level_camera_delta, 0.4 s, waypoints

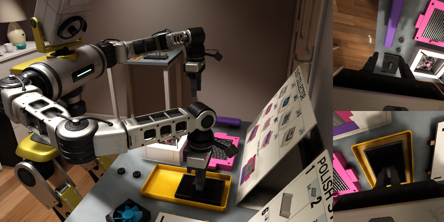R 67 521 623, 0 100 0, -32 0 -95, 11. L 94 404 1034, 1 100 0, -35 0 -94, 55. Base. Camera 1351, -2 43 90, 100 6 0

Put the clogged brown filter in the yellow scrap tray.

R500500500500500500519 L500500500 B500500500
